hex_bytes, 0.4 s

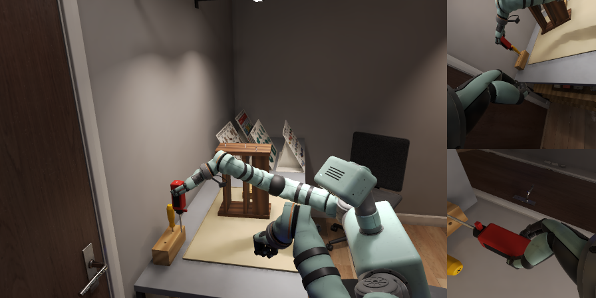R -190 516 1112, -76 52 40, -47 -1 -88, 38, tips 13 12 104, 18 62 106, 4 64 105. L 86 536 704, -4 100 4, 61 6 -79, 0, tips 29 -54 86, 17 -35 53, 5 -33 53. Base. Camera 821, -1 31 95, 100 4 0

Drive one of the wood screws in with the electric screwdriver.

91C72F4EF80480A802B578008008008008008008008008007FD7FC802800800800FFF800800800800800800800800800800800800
